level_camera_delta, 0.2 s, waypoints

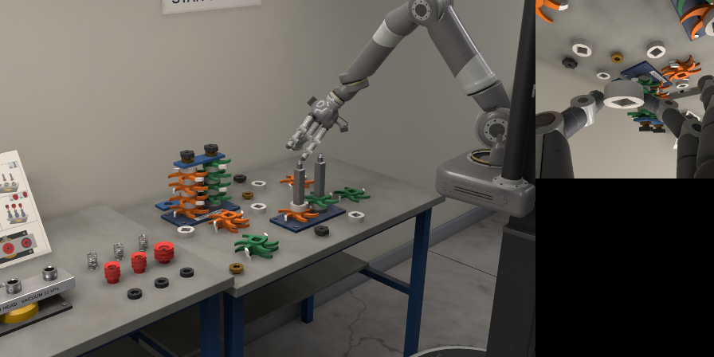R 102 687 2182, -66 75 -2, 0 -3 -100, 46, tips 0 -37 176, 30 99 175, 0 32 178, -30 95 177. Base. Camera 903, 0 35 94, 100 -1 0

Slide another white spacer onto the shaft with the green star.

R520477458500498500486t500513497i500501500m500482495r500500500 B500500500
